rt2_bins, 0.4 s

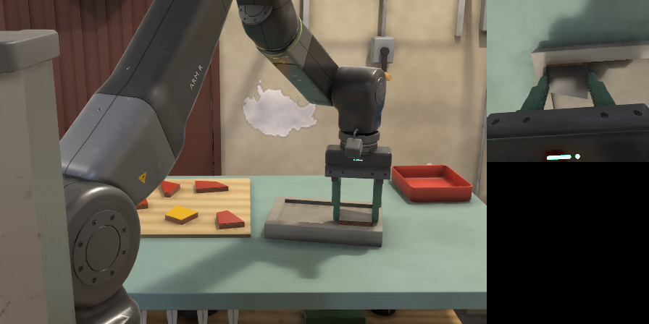R 528 -380 43, 0 -1 -100, 18 98 -1, 57. Base. Camera -498 -186 436, 96 1 -28, 0 -100 -1

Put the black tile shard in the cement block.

0 128 128 128 128 128 128 89 128 128 128
